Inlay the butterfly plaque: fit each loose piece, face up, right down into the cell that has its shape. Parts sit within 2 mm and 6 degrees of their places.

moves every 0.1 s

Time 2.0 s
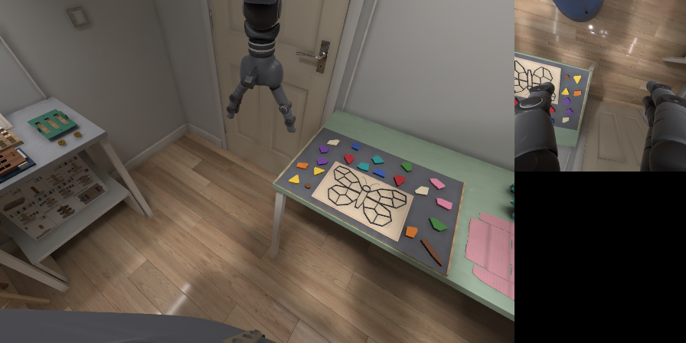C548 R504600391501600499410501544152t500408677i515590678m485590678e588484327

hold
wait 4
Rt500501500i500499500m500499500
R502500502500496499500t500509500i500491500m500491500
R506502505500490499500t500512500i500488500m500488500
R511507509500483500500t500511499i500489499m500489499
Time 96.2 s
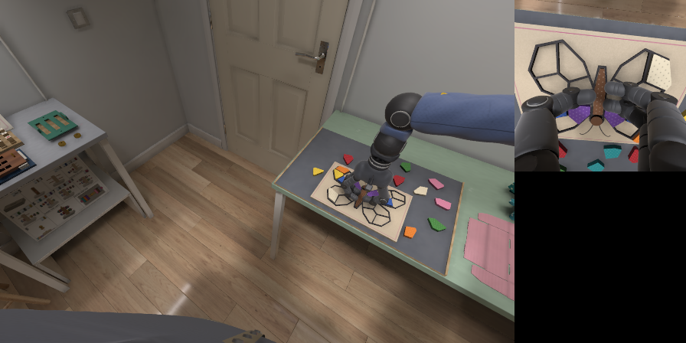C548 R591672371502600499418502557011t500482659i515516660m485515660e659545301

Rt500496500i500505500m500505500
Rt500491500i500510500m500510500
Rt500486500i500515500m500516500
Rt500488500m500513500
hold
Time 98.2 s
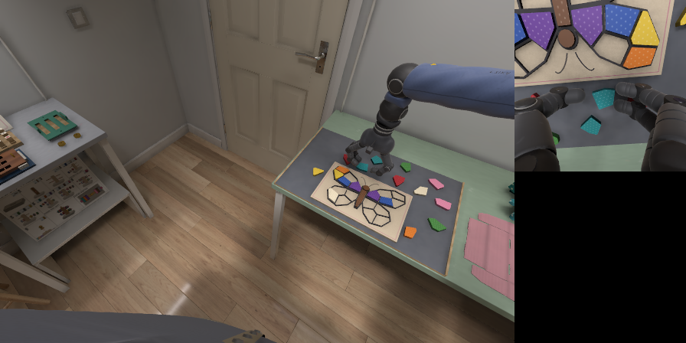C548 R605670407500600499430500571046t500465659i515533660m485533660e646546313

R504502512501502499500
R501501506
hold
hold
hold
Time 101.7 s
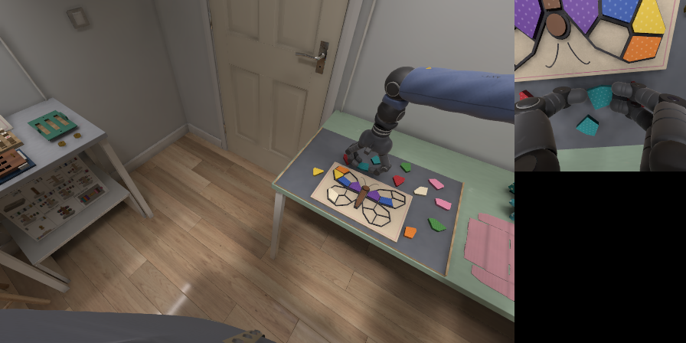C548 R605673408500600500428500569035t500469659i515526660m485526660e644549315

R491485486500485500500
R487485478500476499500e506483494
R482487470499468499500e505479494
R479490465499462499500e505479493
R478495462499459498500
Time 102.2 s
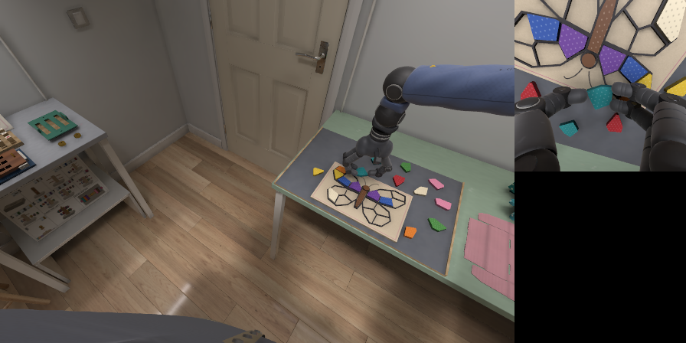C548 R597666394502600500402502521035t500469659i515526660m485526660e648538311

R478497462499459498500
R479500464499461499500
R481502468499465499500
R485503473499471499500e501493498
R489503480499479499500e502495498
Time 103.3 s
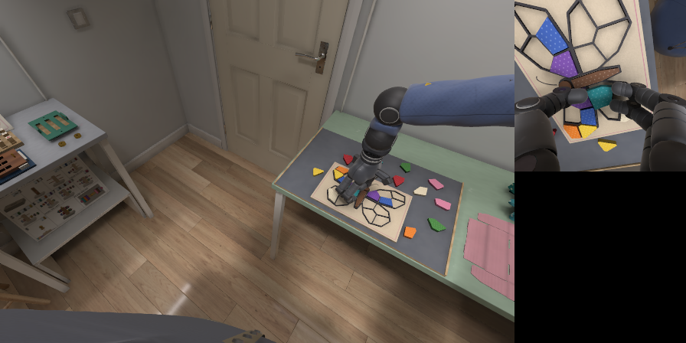C548 R586669375504600501415504448035t500469659i515526660m485526660e650531308

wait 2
R499500499
R499502499
R499503499500499501500
R499503500
R499502500500500500500
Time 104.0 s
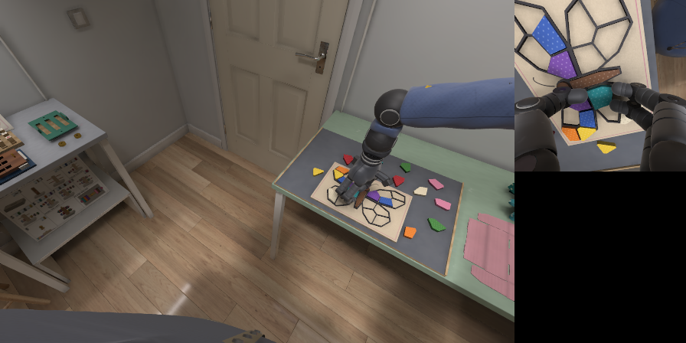C548 R586671374503600501415503448035t500469659i515526660m485526660e651532308

R499501500
R499500499
R499500499
R498501500
R498501500
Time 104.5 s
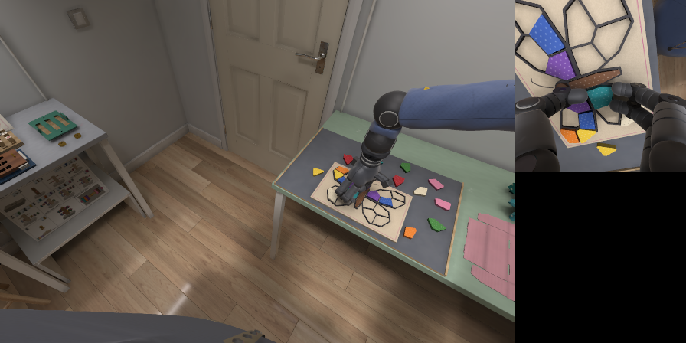C548 R586672374503600501415503448035t500469659i515526660m485526660e651533308

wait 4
Rt500502499i500498499m500499499
Rt500500501i500499500m500499500
Rt500498500i500502500m500502500
Rt500497500i500503500m500503500
Rt500496500i500505500m500505500
Ri500503500m500503500
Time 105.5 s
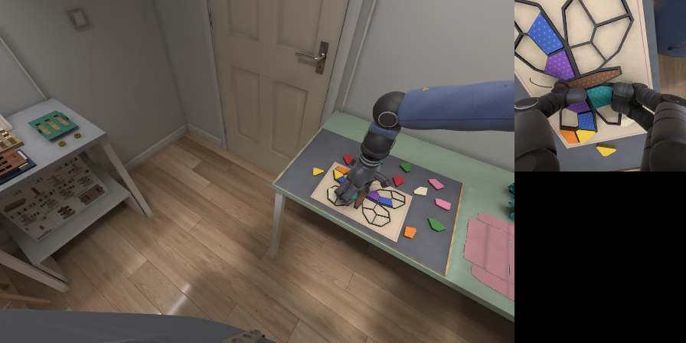C548 R586672374503600501415503448040t500466659i515529660m485529660e651533308

Rt500497500
hold
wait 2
R499496499
R500493500
R504489506500502500500t500502500i500501500m500501500
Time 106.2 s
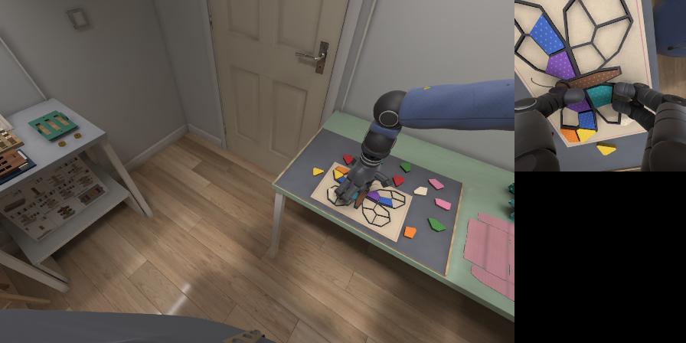C548 R586671374503600501415503448044t500464659i515530660m485531660e651533308

R509488513500504500500
R518491523500507500500t500502500
R526496533500510501500e496502504
R533499541500512501500t500501500
R537498547500514501500
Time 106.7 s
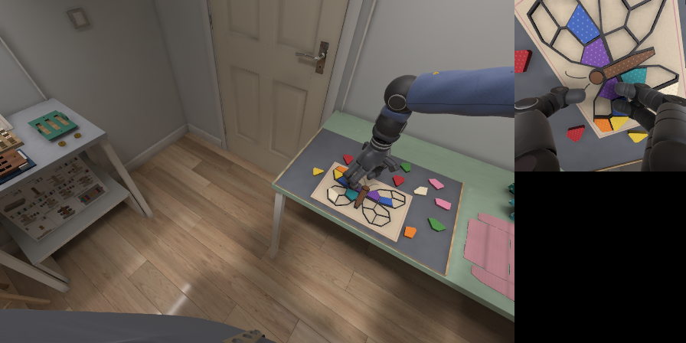C548 R598668389502600500408502461043t500466658i515531660m485531660e650532309

R538499548500514501500
R538500548501514500500e484514517
R535502543501513500500e482514518
R529502538501511500500
R522504528501508499500
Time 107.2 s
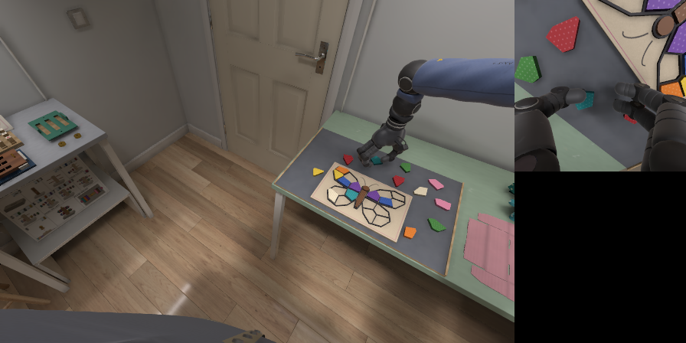C548 R618669414499600499401499486042t500466658i515531660m485531660e642539317

R515505519501506499500
R508503511
R503501506501502499500
R500500502501501499500
hold
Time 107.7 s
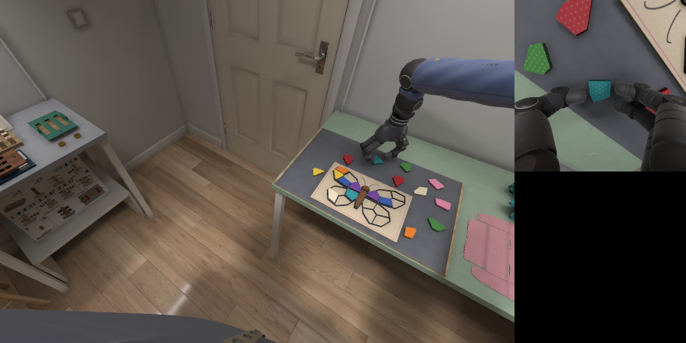C548 R623671420500600499400500492042t500466658i515531660m485531660e638543320

R499498499
hold
hold
hold
R499500499
R499502499
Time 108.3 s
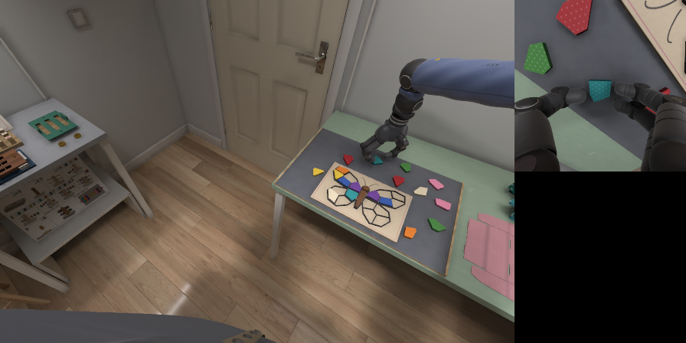C548 R623671420500600500400500492042t500466658i515531660m485531660e638543320

R499504499
R499504500
R499504500
R499503499
R499502499
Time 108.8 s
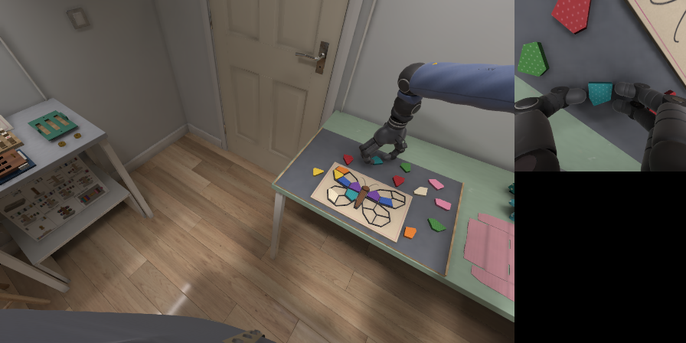C548 R623674420500600500400500492042t500466658i515531660m485531660e638545320

R499501500
hold
hold
hold
Rt500506500i500495500m500495500
hold
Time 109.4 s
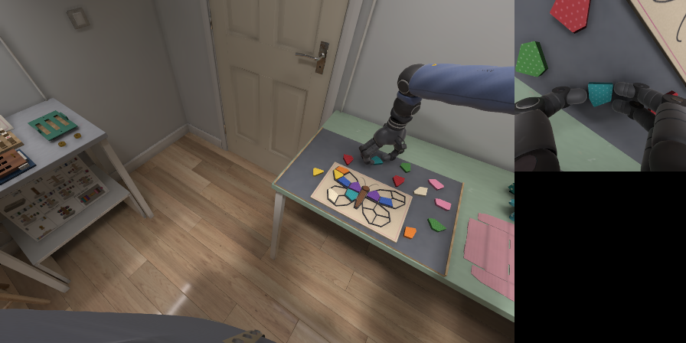C548 R624675420500600500400500492037t500470659i515529660m485529660e638545320

Ri500495500m500495500
Rt500503500i500495500m500495500
Rt500499500i500495500m500495500
Rt500497500i500500499m500495500
Rt500501499i500499499m500499499
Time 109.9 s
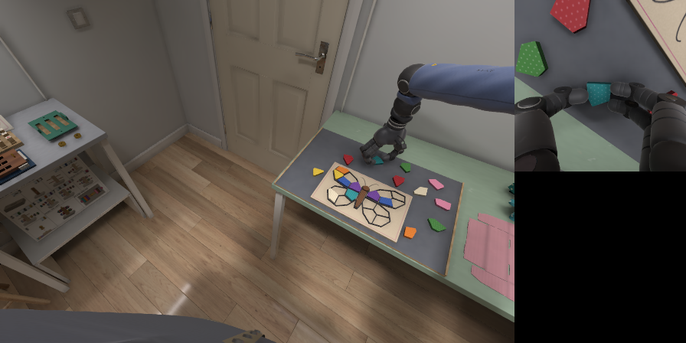C548 R624675420500600500400500492031t500470659i515525660m485522660e638545320

Rt500503499i500498499m500499499
Rt500505498i500496499m500498499
R498499499
Ri500496499m500497499
Rt500505498
R499498499
R499496499
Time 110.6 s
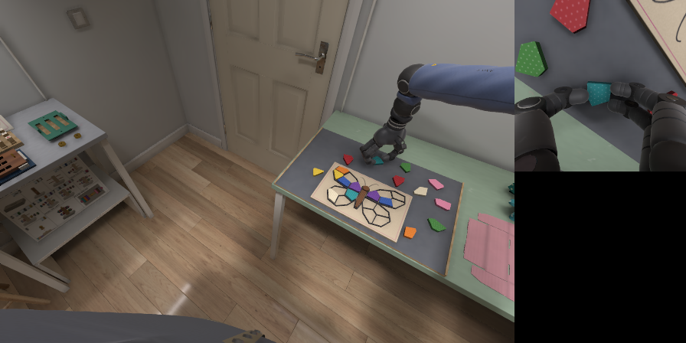C548 R623675420500600500400500492030t500471659i515524660m485523660e638545320

R499493499500499500500
R497489495500495500500
R495486490500489499500
R491485483500479499500e506480493
R487486476500471499500
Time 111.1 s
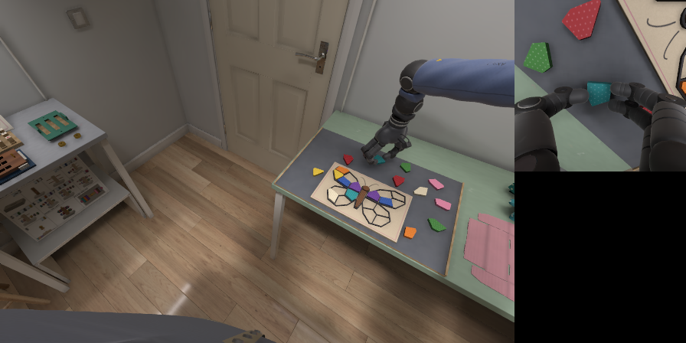C548 R621670416501600500403501474030t500471659i515524660m485523660e641538317

R486488470500464499500
R485492467500459499500
R483496465500456500500
R483498465500457500500e517493483
R483499466501457500500
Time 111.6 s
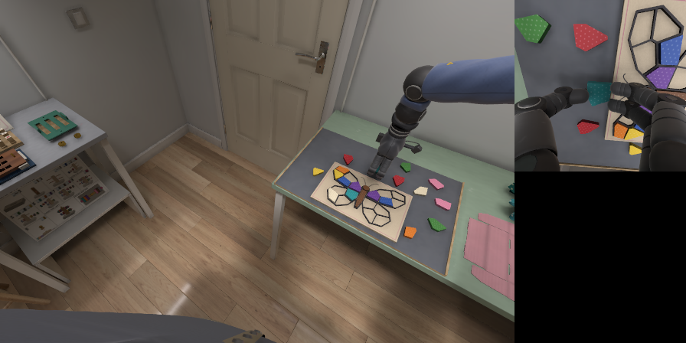C548 R613666398501600502449503414030t500471659i515524660m485523660e649527308

R484500465501457500500
R483498465500457500500e514495484
R484498465500457500500e515501484
R484500465500457500500
R484500466500458500500e512498486
